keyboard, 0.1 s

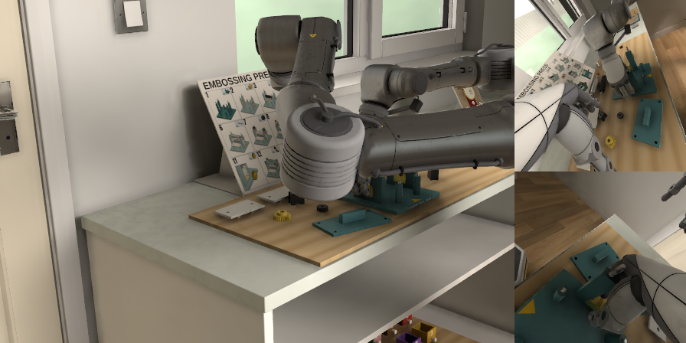R 232 467 1411, 10 99 13, -63 16 -76, 30, tips 15 27 134, 25 74 135, 7 74 135, -11 74 131. L 79 321 1267, 0 100 0, -27 0 -96, 104, tips 9 10 133, 25 -112 135, 6 -113 135, -11 -113 131. Base. Camera 1281, -1 29 96, 100 3 0

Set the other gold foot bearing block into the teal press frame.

R> r16 k1 j1
